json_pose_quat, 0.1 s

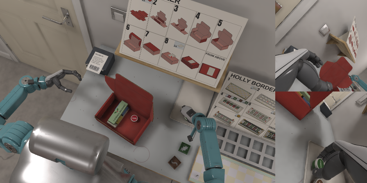R 520 -280 890, 17 -10 -98, 50 86 0, 27, tips 15 25 125, 21 67 126, 4 67 125. L 382 264 1041, -6 -100 -1, -100 6 0, 60, tips 15 -10 124, 21 -84 125, 4 -84 125. Base. Camera 9 -245 2281, 35 17 -92, 44 -90 0
{"right": {"position": [0.520, -0.280, 0.890], "rotation": [0.093, 0.259, 0.961, -0.026], "gripper": 0.027, "thumb": [0.015, 0.025, 0.125], "index": [0.021, 0.067, 0.126], "middle": [0.004, 0.067, 0.125]}, "left": {"position": [0.382, 0.264, 1.041], "rotation": [0.514, 0.485, -0.517, 0.483], "gripper": 0.060, "thumb": [0.015, -0.010, 0.124], "index": [0.021, -0.084, 0.125], "middle": [0.004, -0.084, 0.125]}, "base": [0.000, 0.000, 0.000]}

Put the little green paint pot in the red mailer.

{"right": {"position": [0.509, -0.277, 0.919], "rotation": [0.094, 0.246, 0.964, -0.025], "gripper": 0.013, "thumb": [0.016, 0.036, 0.122], "index": [0.020, 0.057, 0.123], "middle": [0.004, 0.064, 0.124]}, "left": {"thumb": [0.015, -0.009, 0.124], "index": [0.021, -0.085, 0.125], "middle": [0.004, -0.085, 0.125]}}
